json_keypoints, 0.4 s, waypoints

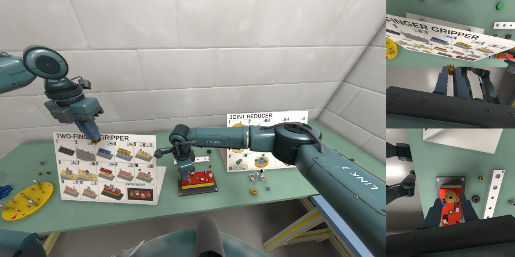R 423 75 111, 0 0 -100, 91 41 0, 37. L 393 349 329, 0 0 -100, -1 -100 0, 12. Base. Head 5 38. Camera 115 8 596, 78 7 -62, 9 -100 0
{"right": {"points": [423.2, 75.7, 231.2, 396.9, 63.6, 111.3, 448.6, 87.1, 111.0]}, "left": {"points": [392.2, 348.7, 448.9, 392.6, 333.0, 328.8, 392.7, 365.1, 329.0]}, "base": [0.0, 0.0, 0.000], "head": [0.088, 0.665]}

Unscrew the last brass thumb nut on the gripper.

{"right": {"points": [423.2, 74.6, 218.4, 396.3, 65.9, 98.3, 450.2, 84.0, 98.4]}, "left": {"points": [392.2, 348.6, 449.0, 392.6, 338.9, 329.0, 392.7, 359.1, 329.0]}, "base": [0.1, 0.1, 0.000]}
